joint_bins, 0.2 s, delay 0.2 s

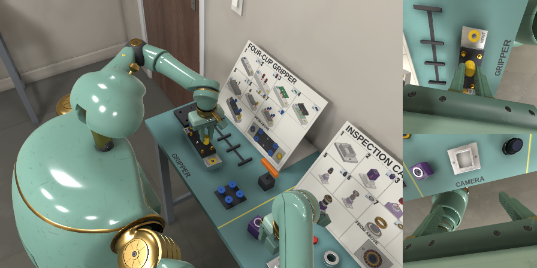R joints 132 78 -105 130 145 -120 93, 375 -333 996, -1 0 -100, 0 -100 0, 110. L joints 105 41 -96 113 -122 104 123, 465 159 906, 1 1 -100, -99 13 -1, 20. Torso joints 246. Base. Camera 30 -563 1828, 34 59 -73, 87 -50 0

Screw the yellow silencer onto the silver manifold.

128 128 128 128 128 128 128 255 118 116 134 124 117 133 183 0 128 128 128 128
